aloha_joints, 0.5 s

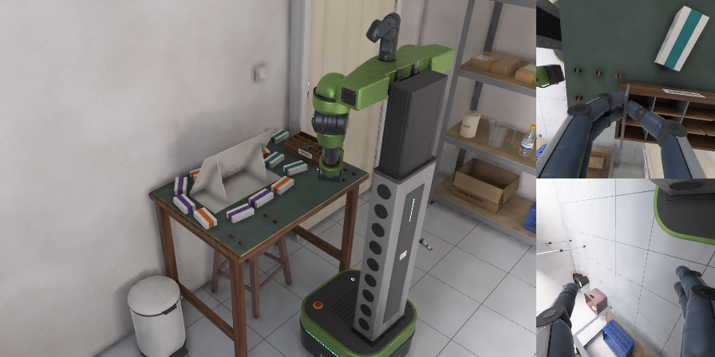R joints -17 -20 45 3 -106 2, -99 -267 542, -63 -17 -75, 73 18 -66, 126, tips 0 -75 146, 12 74 147, -12 74 147. L joints -54 22 102 -33 -101 -135, 421 -159 951, -4 2 -100, 100 8 -4, 0, tips 0 7 144, 12 -7 146, -12 -7 146. Torso joints 612. Base. Camera -975 1472 2168, 62 -56 -55, -67 -74 0
[-0.948, 0.380, 1.775, -0.573, -1.761, -2.351, 0.00, 0.000, 0.007, 0.144, 0.012, -0.007, 0.146, -0.012, -0.007, 0.146, -0.303, -0.356, 0.793, 0.054, -1.852, 0.034, 1.00, 0.000, -0.075, 0.146, 0.012, 0.074, 0.147, -0.012, 0.074, 0.147, 0.612, 0.000, 0.000, 0.000]

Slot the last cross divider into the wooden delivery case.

[-0.760, 0.760, 1.174, -0.477, -1.579, -2.409, 0.00, 0.000, -0.016, 0.130, 0.012, 0.013, 0.136, -0.012, 0.011, 0.135, -0.306, -0.356, 0.794, 0.057, -1.852, 0.036, 1.00, 0.000, -0.075, 0.146, 0.012, 0.074, 0.147, -0.012, 0.074, 0.147, 0.612, 0.000, 0.000, 0.000]
